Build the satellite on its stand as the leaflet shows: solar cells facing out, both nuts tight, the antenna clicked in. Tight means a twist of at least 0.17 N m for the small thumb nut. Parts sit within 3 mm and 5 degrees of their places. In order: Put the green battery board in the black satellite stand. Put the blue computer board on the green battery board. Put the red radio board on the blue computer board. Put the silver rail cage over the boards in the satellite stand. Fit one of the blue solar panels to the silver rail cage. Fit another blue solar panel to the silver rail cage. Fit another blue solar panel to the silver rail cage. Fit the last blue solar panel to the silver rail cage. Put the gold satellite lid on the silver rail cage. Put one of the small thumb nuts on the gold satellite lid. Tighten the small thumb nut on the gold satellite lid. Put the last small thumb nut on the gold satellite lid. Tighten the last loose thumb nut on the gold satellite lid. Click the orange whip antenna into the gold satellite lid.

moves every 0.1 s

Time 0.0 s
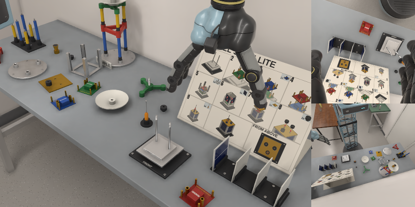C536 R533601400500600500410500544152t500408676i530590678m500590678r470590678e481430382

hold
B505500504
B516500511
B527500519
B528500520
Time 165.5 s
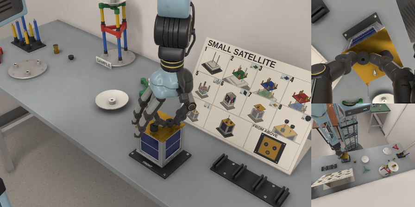C536 R510657442500600499401499484018t500478675i530600675m500519677r470595676e503473449

R500502501500560500500
R500502500500560500500
R500502500501561500500
R500502500501561500500
R500502500500560500500
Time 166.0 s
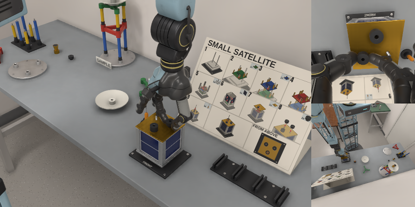C536 R510657442500600501440499580018t500478675i530600675m500519677r470595676e506472443

R500502500500560500500
R500501500500560500500
R500501500500560500500
R500502500500560500500
R499502500500560500500
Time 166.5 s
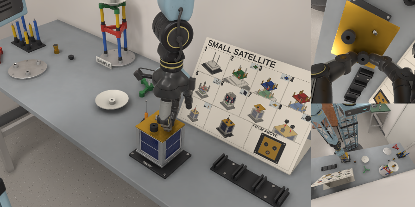C536 R510657442501600500543499590018t500478675i530600675m500519677r470595676e507472440

R499501500500560500500
R500501500501560500500
R500502500501560500500e506502485
R500502500500560501500
R500501500500561501500
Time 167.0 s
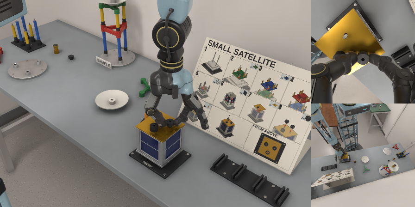C536 R511657442500600500600500505018t500478675i530600675m500519677r470595676e508472436

R499501500500561500500e506503482
R499501500500560500500
R500502500501560500500
R500502501500560500500
R499501500500560500500
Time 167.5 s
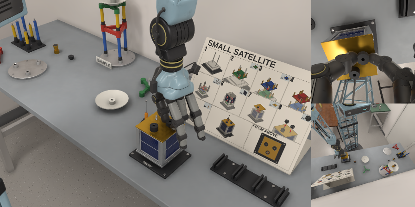C536 R511657442501600499551499414018t500478675i530600675m500519677r470595676e512474425

R500501501500557500500e513512450
R500501501501554500500
R500501500501551500500
R500501501501549500500
R500501501501548500500
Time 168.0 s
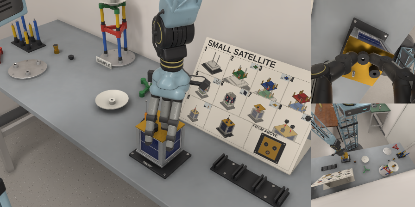C536 R510657442500600499460499408018t500478675i530600675m500519677r470595676e517480403

R500501500501548500500
R500501501500547500500m500469486e503516469
R500501501500546500500t500510497m500485495
R500501500500546500500t500499500m500499500
R500501500501543500500m500501500e501515474
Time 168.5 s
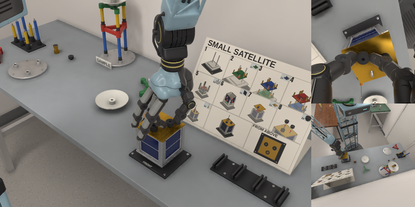C536 R510657442499600499405499468020t500477676i530600675m500520678r470595676e518486389

R499502501501528499500
R500501500500511499500t500500499
R500501500500502500500t500499500m500501500
Rt500497500m500504500
Rt500496500
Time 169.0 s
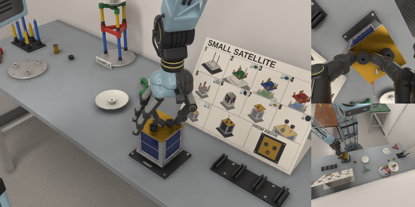C536 R510657442499600500401499485023t500475675i530600675m500522677r470595676e519488384

R499500500500497500500m500504500
R499498500500481499500t500499500m500504501
R498495499500463499500e498485517
R499494499500454499500t500501500m500505501e497482522
R500495499500454500500e497483524
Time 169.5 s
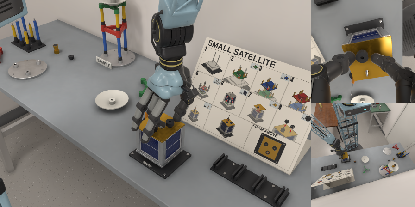C536 R510656442500600500422500437029t500473675i530600675m500526678r470595676e518484390

R501497500500454500500i500512493m500501500r500514492
R501498500500454500500t500499500i500514491m500499500r500519489
R500499500500453500500i500513491r500520488
R500499500500452500500i500509493r500518488e495488532
R500500500500452500500i500512491r500512491
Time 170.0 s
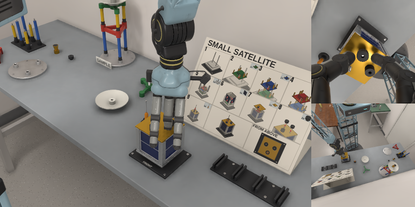C536 R510655442500600500496500400030t500473675i530615665m500525678r470619662e516476405

R501500500500451500500i500510492r500508493e492489539
R501500500499448500500i500508494
R500500501499445500500r500502498
R501499501500443500500
R500500500500442500500
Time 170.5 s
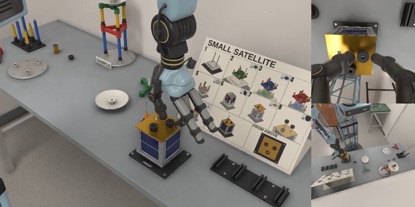C536 R511655442500600501582501442030t500472675i530623658m500525678r470624657e510471427

R500500499500441500500
R499500501499441500500i500502498
R500500501499442499500
R500500501500442499500
R500500499500441500500
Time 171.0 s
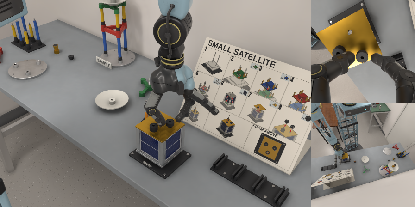C536 R511655443500600500589500545030t500472675i530623659m500525678r470624657e507470436

R499500500500441500500
R499500502500442500500
R499500501499442500500
R500500499499442500500
R499500500500441500500
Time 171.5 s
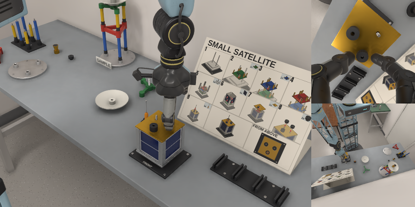C536 R510655443500600500502500600030t500472675i530623659m500525678r470624657e506470441

R499500500500441500500
R499500499500442500500
R499500500500442500500
R500500500500442500500
R500499500500441500500
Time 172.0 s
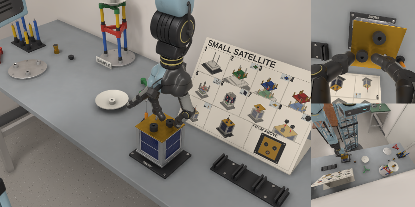C536 R510655443500600500413500549030t500472675i530623659m500525678r470624657e505470443

R500500499500441499500e497500508
R499502499500442499500
R499504499500438500500i500502498m500499500
R500504500500438500500t500504500m500496500
R501502499500444500500m500496500
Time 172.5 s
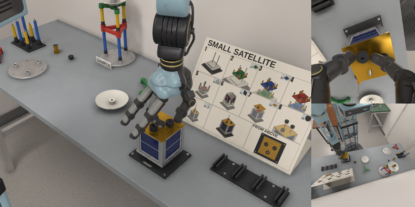C536 R510656442500600500416500446026t500474675i530622659m500523678r470624657e503472448

R499501500500463500500m500496500
R499500500500485500500t500501500m500496500
Rt500499500m500496500
Rt500501500m500500501
R500500500500504500500t500508497i500501499m500490496r500497502
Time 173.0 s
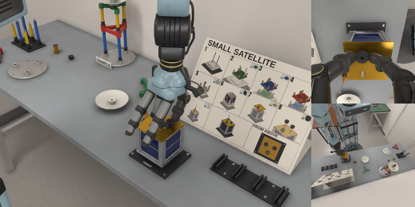C536 R510656442500600500430500428022t500474676i530622659m500520678r470624657e502472452

R500500500500523500500t500517494i500497502m500478490r500493506
R500501500500545500500t500522491i500494505m500469484r500493506
R500500500500557500500i500492506r500492506
R500499500500559500500t500521492i500494504m500470486r500492506
R500500500500559500500i500495503r500492506
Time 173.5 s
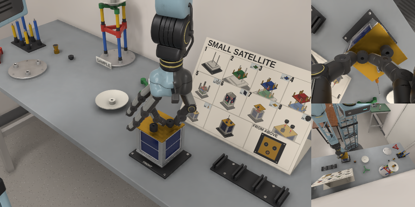C536 R510657443500600500400500506018t500477675i530608670m500518677r470614665e504472447

R500500500500559500500i500499501r500492505
R499499500500559500500i500502499r500492505
R499500500500559500500r500492505
R500500500500559500500r500492505
R500499500500559501500r500492504
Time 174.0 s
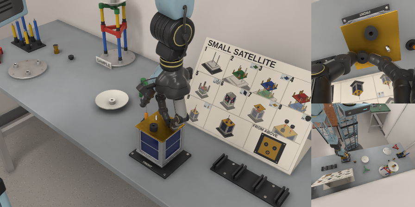C536 R510657443501600500459500591018t500477675i530608670m500518677r470602673e505472443

R500499500500559501500
R500500500500559500500r500495502
R499500500500559500500i500499500r500496502
R499499500500559500500
R500499500500558500500
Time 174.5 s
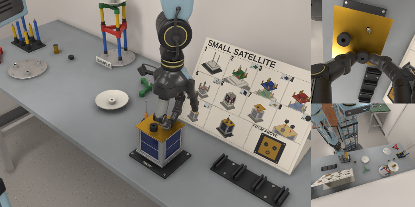C536 R511657442500600500561500579018t500477675i530607671m500518677r470595676e507472440

R500499500500558500500i500496502
R500500500500559500500i500494504
R500500500501559500500e506501483
R500499500501559500500i500495502
R500500500500559500500i500499500e507501479
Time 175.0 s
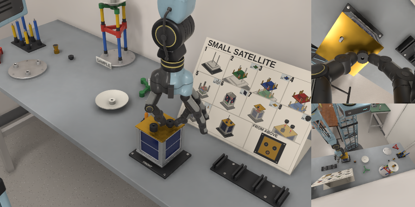C536 R511657442500600500599500483018t500477675i530600675m500518677r470594677e509472434

R500500501500558500500e507502477
R500500500500560500500i500497501
R500500500500559500500
R500500500500557500500e513510449
R500500500501554500500i500496501
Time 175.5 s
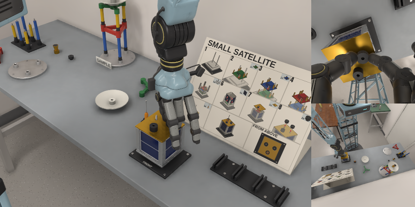C536 R510657442500600499534499406018t500478675i530597675m500519677r470594677e514475418

R500500500501551500500
R500500500501549500500
R500500500500548500500e505514462
R499500500500547500500
R500500500500546499500e504515466
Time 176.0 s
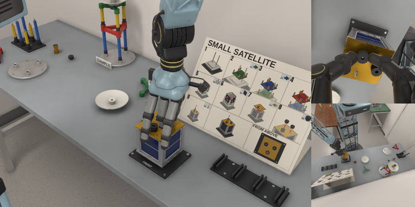C536 R510657442500600499448499414018t500478675i530594676m500518677r470594677e517482397

R499500500500546499500
R499500500501546500500t500512495m500481492
R499500500501545500500t500502499m500496499
R499500500500545500500t500499500m500501500e500515474
R499500500500532500500
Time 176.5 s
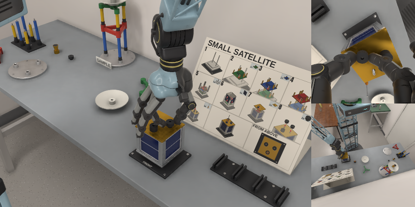C536 R510657442500600500402500479021t500475675i530594676m500520678r470594677e519489382

R499500500500515500500t500500499m500501500
Rt500500499m500501500
Rt500498500i500504498m500504500r500504498
R500500500500498500500t500498500
R500499499500486500500t500498500m500503500
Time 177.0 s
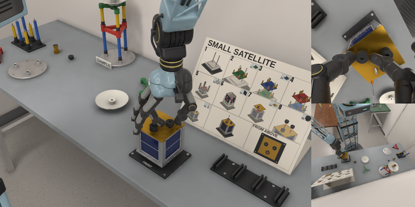C536 R510657442500600500401500483025t500473675i530597674m500522677r470597675e519490380

R500498499500469500500m500503500
R500496500500457500500t500501500
R500496500501454500500m500503501
R500497500500454500500t500501500i500509496r500509495e498485522
R500498499500455500500i500517491r500516491
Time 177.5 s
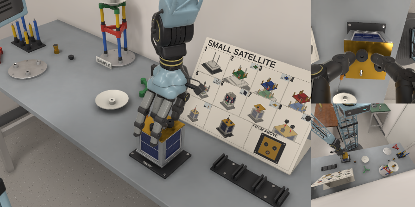C536 R510655442500600500441500419028t500473675i530602672m500525678r470602673e518483391

R501498500500455500500t500499500i500516490r500516490
R501499500500454500500t500499501i500515490r500516489
R501500500500454500500i500512491r500512491
R500500500500453500500r500509493
R500500500500452500500i500505496r500505496e494489534
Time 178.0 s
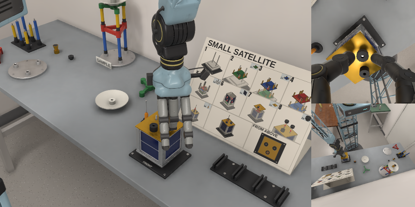C536 R510655442500600500522500402030t500472676i530622659m500525678r470623659e515476407

R500499501500450500500r500502498
R500500501500449500500
R501500501499445499500i500500499
R501499500499443499500r500503497
R500499500499441500500i500501499
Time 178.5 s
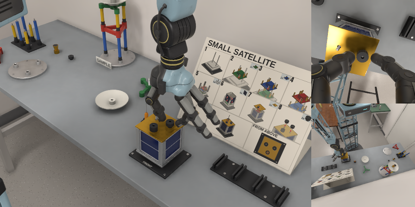C536 R511655442500600500594500465030t500472676i530623657m500525678r470622660e510471427

R499500500500441500500
R499500501500441500500
R500500499499442500500
R500500501499442500500
R499500502500442500500
